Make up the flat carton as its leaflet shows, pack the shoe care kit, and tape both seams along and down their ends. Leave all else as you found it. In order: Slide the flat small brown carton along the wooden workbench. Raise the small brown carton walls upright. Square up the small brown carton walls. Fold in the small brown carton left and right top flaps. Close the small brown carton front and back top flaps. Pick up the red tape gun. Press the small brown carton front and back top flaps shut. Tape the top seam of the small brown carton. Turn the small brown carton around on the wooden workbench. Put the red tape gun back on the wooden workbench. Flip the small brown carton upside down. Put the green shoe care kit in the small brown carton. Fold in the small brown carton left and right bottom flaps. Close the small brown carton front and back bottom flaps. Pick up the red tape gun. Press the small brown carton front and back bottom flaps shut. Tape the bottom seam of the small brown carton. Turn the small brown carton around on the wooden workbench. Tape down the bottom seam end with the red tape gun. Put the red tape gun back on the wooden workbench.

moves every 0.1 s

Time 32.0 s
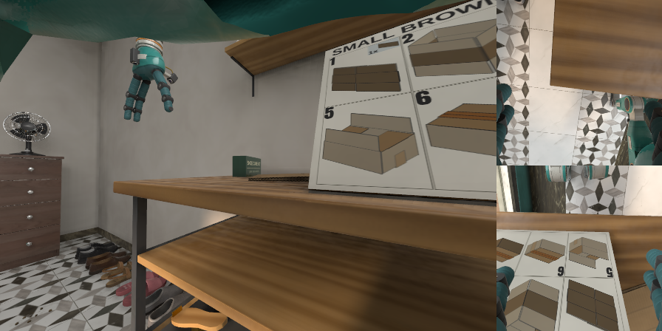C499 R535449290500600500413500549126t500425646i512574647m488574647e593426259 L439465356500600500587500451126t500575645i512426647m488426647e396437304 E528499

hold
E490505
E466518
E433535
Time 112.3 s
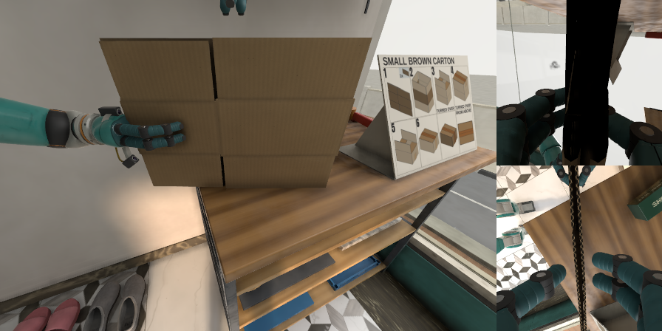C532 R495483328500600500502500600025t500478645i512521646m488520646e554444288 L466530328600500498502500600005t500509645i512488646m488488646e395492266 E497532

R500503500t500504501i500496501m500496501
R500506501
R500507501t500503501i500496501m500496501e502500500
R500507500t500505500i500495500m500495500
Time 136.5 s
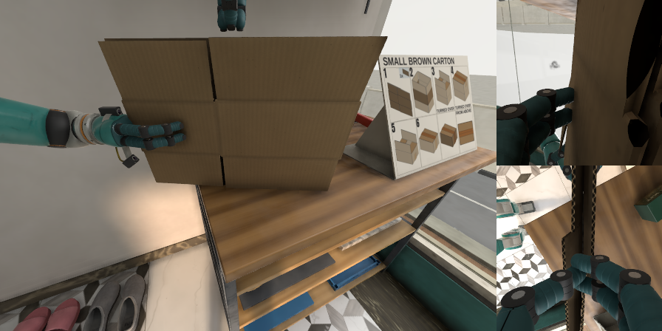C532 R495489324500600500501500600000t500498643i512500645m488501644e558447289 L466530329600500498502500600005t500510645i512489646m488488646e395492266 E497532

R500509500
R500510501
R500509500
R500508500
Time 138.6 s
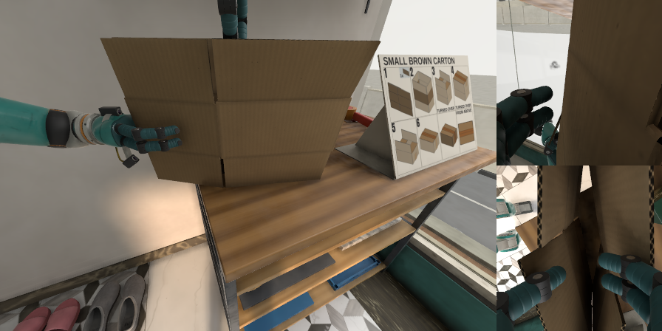C532 R495498327500600500502500600025t500483640i512523643m488526644e558453290 L466530329600500498502500600052t500535645i512466646m488466646e395492266 E497532

R500501500t500494503i500502501m500500501 Lt500499500
Rt500485505i500510503m500508502
Rt500485504i500512502m500510502
Rt500488503i500510502m500509502
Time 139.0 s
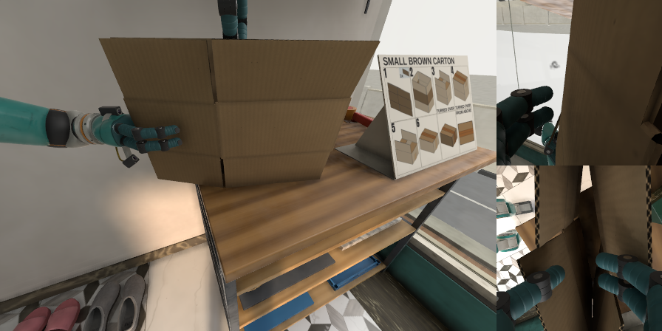C532 R495498327500600500502500600034t500475643i512526645m488528645e558453290 L466530329600500498502500600051t500535645i512466646m488467646e395492266 E497532

Rt500491502i500508501m500506501
R500501500t500492501i500507501m500505501
hold
Rt500494500i500506500m500503500
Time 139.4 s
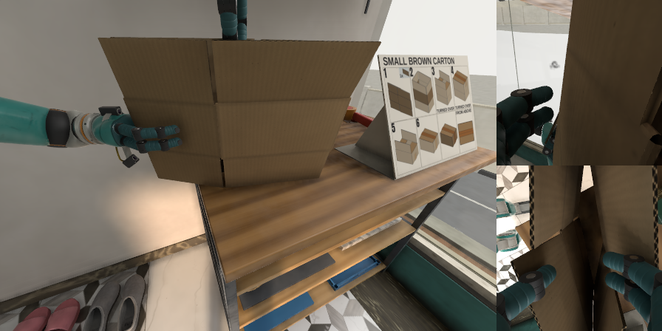C532 R495498327500600500501500600048t500468645i512531646m488534647e558453290 L466530329600500498502500600052t500535645i512466646m488467646e395492266 E497532

Lt500503500i500496500m500496500
Rt500492501i500508501m500505500 Lt500513500i500488500m500488500
R500501501t500485501i500515501m500512500 Lt500524499i500480500m500480500
Rt500480500i500519500m500517500 Lt500525499i500475500m500475500
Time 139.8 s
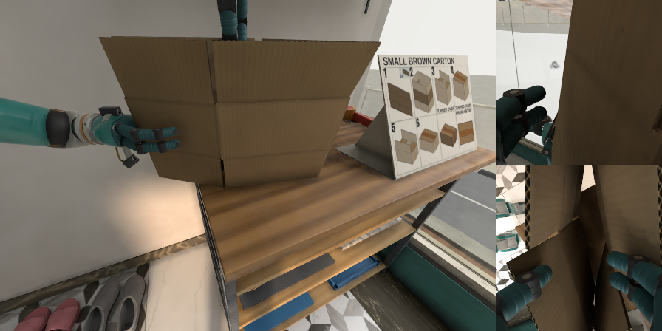C532 R495498327500600500502500600060t500462645i512538647m488540647e558453290 L466530329600500498502500600075t500548646i512456647m488456647e395492266 E497532

R500502501t500482500i500518500m500514500 Lt500519500i500480500m500479500
R500504501t500484499i500515499 Li500485500m500485500
R500505501t500487499i500511499 Lt500507501
R500507501t500489499i500509499 Lt500504500
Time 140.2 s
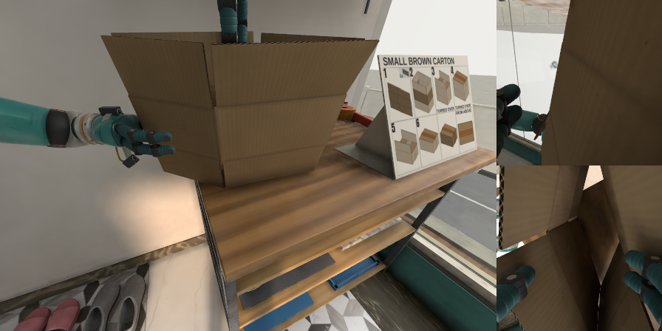C532 R495499327500600500502500600091t500446645i512554647m488553647e558453290 L466530329600500498502500600117t500567646i512433647m488433647e395492266 E497532

R500508501t500492499i500507499
R500509501i500505499 Lt500500499
R499509501i500503499e500501500
R499508501t500497500i500502499
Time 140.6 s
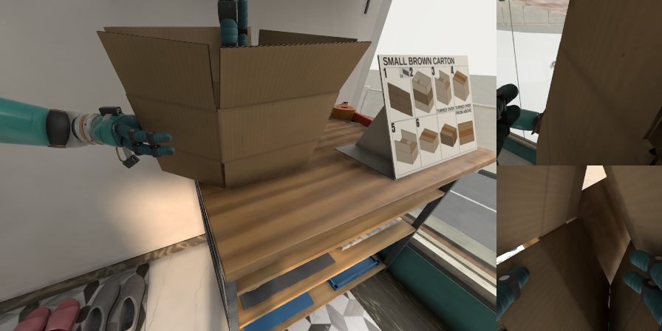C532 R495502328500600500502500600097t500441645i512558647m488554647e558454290 L466530329600500498502500600119t500569645i512432647m488433647e395492266 E497532

R500506500t500503501i500499500m500499500 Lt500500501
Rt500509501i500496501m500496500
Rt500512500i500493501m500493500
Rt500510500i500493500m500493500
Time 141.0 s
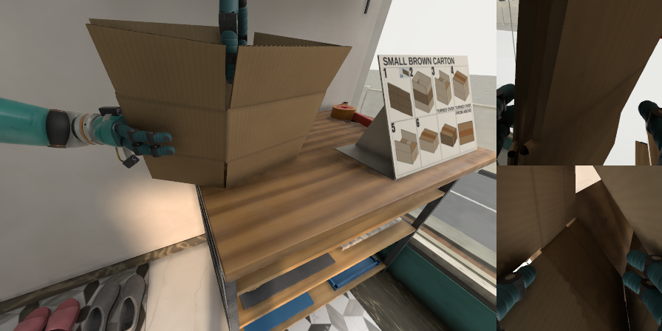C532 R495504328500600500502500600085t500450646i512553647m488550647e558455290 L466530329600500498502500600119t500569646i512432647m488433647e395492266 E497532

Rt500504500i500496500m500497500
Rt500498500m500501500
Rt500495500i500501500m500503500
Rt500506500i500495500m500493500
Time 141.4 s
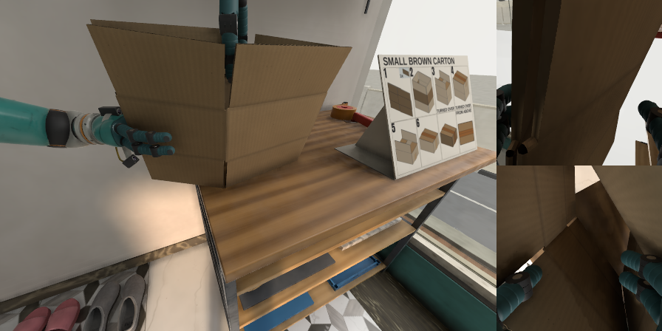C532 R495504328500600500502500600078t500454646i512549647m488548647e558455290 L466530329600500498502500600119t500569646i512432647m488433647e395492266 E497532

R500501500t500518498i500486499m500484499
Rt500530494i500477498m500475497
Rt500530491i500475495m500474495 Lm500500499
R500499500t500526491i500475494m500475494
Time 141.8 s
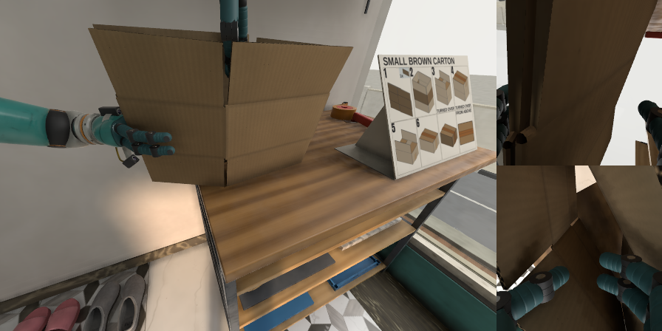C532 R495504328500600500502500600020t500486639i512524644m488521643e558455290 L466530329600500498502500600119t500569646i512432647m488433647e395492266 E497532

R500498500t500515496i500482496m500483497
R500496500t500500502i500493500m500496501
R500494500t500489506i500504503m500506503
R500492500t500486506i500508503m500510503
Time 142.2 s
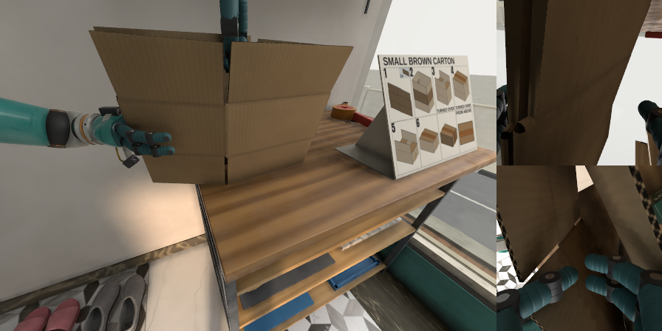C532 R495502328500600500502500600010t500487641i512515644m488515643e558454290 L466530329600500498502500600119t500569646i512432647m488433646e395492266 E497532

R499491500t500488505i500509503m500509503 Lm500500501
R500488500t500491503i500507502m500507502
R500485500t500492502i500506502m500506502
R501482500t500492501i500506501m500507501
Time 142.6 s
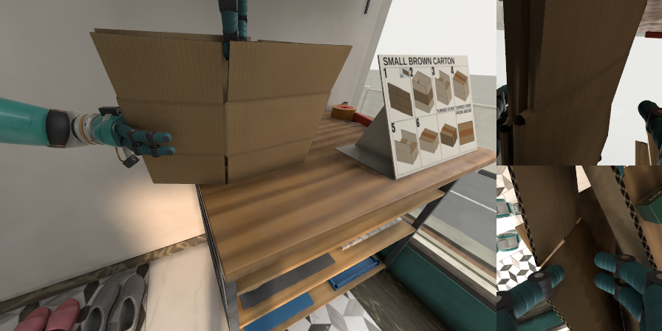C532 R495496328500600500502500600031t500476645i512524646m488524646e557452289 L466530329600500498502500600119t500569646i512432647m488432647e395492266 E497532

R500479500
R500478500i500503500m500503500
R500478501
R501481501
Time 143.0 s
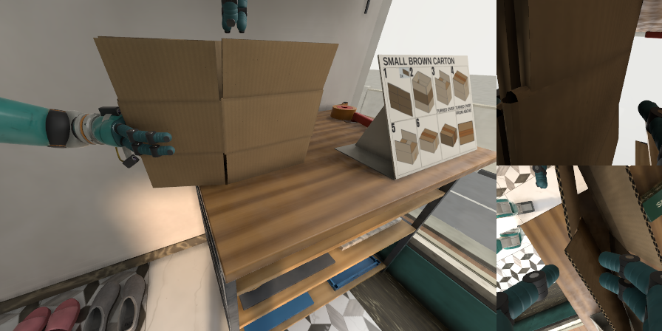C532 R495487328500600500502500600039t500471645i512527647m488528646e556447288 L466530329600500498502500600119t500569646i512432647m488433647e395492266 E497532

hold
R500498500
hold
hold
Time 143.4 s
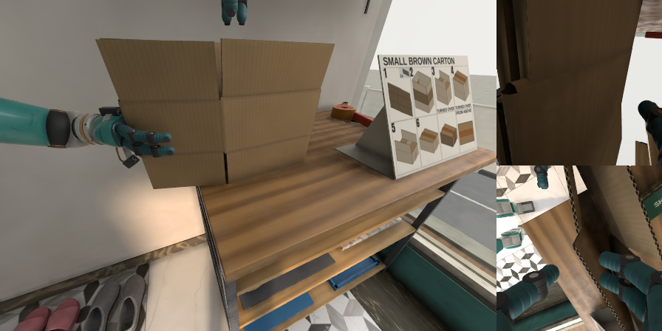C532 R495485328500600500502500600039t500471645i512527647m488528646e555446288 L466530329600500498502500600119t500569646i512432647m488433647e395492266 E497532

hold
hold
hold
hold
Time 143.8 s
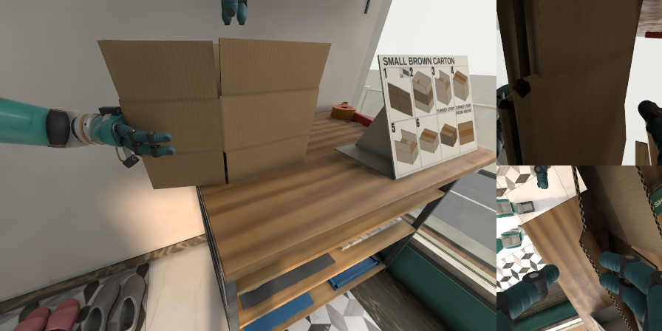C532 R495485328500600500502500600039t500471645i512527647m488528646e555446288 L466530329600500498502500600119t500569646i512432647m488433647e395492266 E497532

hold
hold
hold
hold
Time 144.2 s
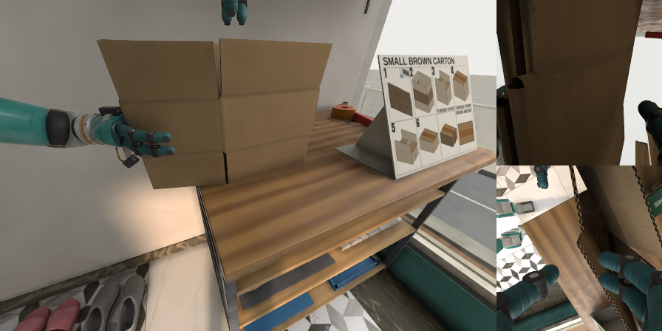C532 R495485328500600500502500600039t500471645i512527647m488528646e555446288 L466530329600500498502500600119t500569646i512432647m488433647e395492266 E497532

hold
hold
hold
hold
